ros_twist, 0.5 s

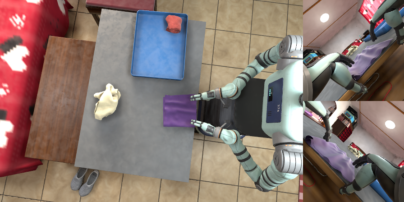R 368 -14 824, 47 16 -87, 86 13 49, 70, tips 13 -2 105, 17 80 105, 3 81 105. L 351 127 822, 47 -17 -87, -86 13 -49, 70, tips 12 2 105, 18 -81 105, 3 -81 105. Base. Camera 616 173 2034, 2 -12 -99, -99 -13 0

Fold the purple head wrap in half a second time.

right_twist: {linear: {x: 0.000, y: 0.002, z: -0.009}, angular: {x: 0.01, y: -0.03, z: -0.05}}
right_gripper: {position: 0.069}
right_thumb: {thumb_x: 0.000, thumb_y: 0.000, thumb_z: 0.000}
right_index: {index_x: 0.000, index_y: 0.000, index_z: 0.000}
right_middle: {middle_x: 0.000, middle_y: 0.000, middle_z: 0.000}
left_twist: {linear: {x: -0.001, y: 0.001, z: -0.007}, angular: {x: 0.00, y: -0.02, z: 0.05}}
left_gripper: {position: 0.070}
left_thumb: {thumb_x: 0.000, thumb_y: 0.000, thumb_z: 0.000}
left_index: {index_x: 0.000, index_y: 0.000, index_z: 0.000}
left_middle: {middle_x: 0.000, middle_y: 0.000, middle_z: 0.000}
cmd_vel: {linear: {x: 0.000, y: 0.000}, angular: {z: 0.000}}
